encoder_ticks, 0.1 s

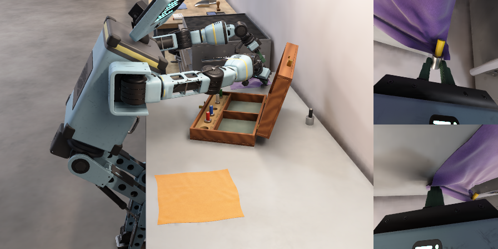R joints 114 -12 -79 32 69 -47 10, 745 128 16, 55 42 -72, -60 80 0, 0. L joints 117 28 -69 43 73 -63 8, 804 319 65, 57 -12 -81, 10 99 -8, 23. Torso joints 331. Base. Camera -10 -1659 794, 17 87 -47, 98 -21 -4
3345,1906,1148,2416,2827,1516,2162,0,3378,2366,1258,2534,2877,1332,2144,23,331,0,0,2048

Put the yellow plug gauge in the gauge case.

3333,1882,1148,2354,2842,1502,2125,0,3381,2351,1256,2518,2863,1323,2206,13,330,0,0,2048
